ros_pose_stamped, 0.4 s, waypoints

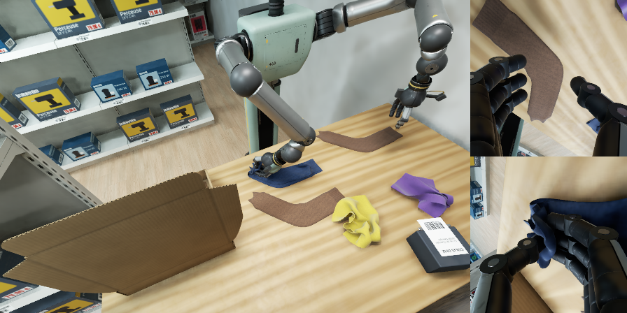R 421 -269 30, -51 -37 -78, 63 46 -63, 3, tips 0 -9 143, 23 7 145, 0 12 147, -23 8 145. L 551 311 181, 0 0 -100, 71 -71 0, 50, tips 0 35 145, 23 -33 147, 0 -33 146, -23 -33 147. Base. Camera 983 -494 805, -65 15 -74, 35 93 -12
right_pose: {position: {x: 0.4213, y: -0.2691, z: 0.0302}, orientation: {x: -0.427, y: -0.840, z: 0.299, w: 0.152}}
right_gripper: {position: 0.0030}
right_thumb: {thumb_x: 0.0000, thumb_y: -0.0087, thumb_z: 0.1428}
right_index: {index_x: 0.0230, index_y: 0.0071, index_z: 0.1451}
right_middle: {middle_x: 0.0000, middle_y: 0.0121, middle_z: 0.1466}
right_ring: {ring_x: -0.0230, ring_y: 0.0077, ring_z: 0.1452}
left_pose: {position: {x: 0.5506, y: 0.3114, z: 0.1810}, orientation: {x: 0.924, y: 0.383, z: 0.000, w: 0.000}}
left_gripper: {position: 0.0498}
left_thumb: {thumb_x: 0.0000, thumb_y: 0.0347, thumb_z: 0.1452}
left_index: {index_x: 0.0230, index_y: -0.0326, index_z: 0.1466}
left_middle: {middle_x: 0.0000, middle_y: -0.0328, middle_z: 0.1465}
left_ring: {ring_x: -0.0230, ring_y: -0.0328, ring_z: 0.1467}
base: {forward: 0.0000, left: 0.0000, turn_left: 0.000}

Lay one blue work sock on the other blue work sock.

right_pose: {position: {x: 0.4258, y: -0.2663, z: 0.0294}, orientation: {x: -0.438, y: -0.863, z: 0.224, w: 0.114}}
right_gripper: {position: 0.0124}
right_thumb: {thumb_x: 0.0000, thumb_y: -0.0177, thumb_z: 0.1459}
right_index: {index_x: 0.0230, index_y: 0.0131, index_z: 0.1461}
right_middle: {middle_x: 0.0000, middle_y: 0.0131, middle_z: 0.1466}
right_ring: {ring_x: -0.0230, ring_y: 0.0137, ring_z: 0.1462}
left_pose: {position: {x: 0.5508, y: 0.3114, z: 0.1809}, orientation: {x: 0.924, y: 0.383, z: 0.000, w: 0.001}}
left_thumb: {thumb_x: 0.0000, thumb_y: 0.0349, thumb_z: 0.1452}
left_index: {index_x: 0.0230, index_y: -0.0327, index_z: 0.1465}
left_middle: {middle_x: 0.0000, middle_y: -0.0327, middle_z: 0.1464}
left_ring: {ring_x: -0.0230, ring_y: -0.0325, ring_z: 0.1466}
